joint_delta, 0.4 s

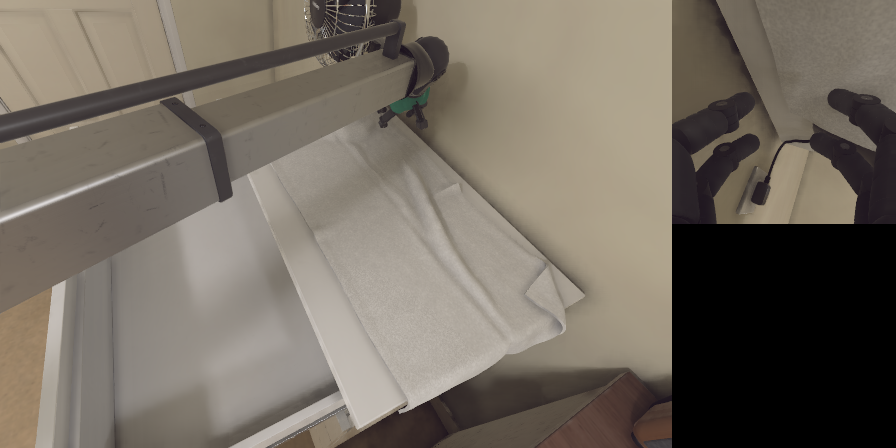R joints 69 306 316 28 -58 -167, 588 -1113 224, 56 -35 -75, 12 93 -34, 53, tips 18 -29 147, 18 40 149, -18 28 147, -18 -28 147. Torso joints 770. Camera 13 -608 602, 55 -37 -75, -43 -89 12

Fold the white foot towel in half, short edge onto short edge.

R500500500500500500487t500499500i500487498m500500500r500499500 T504
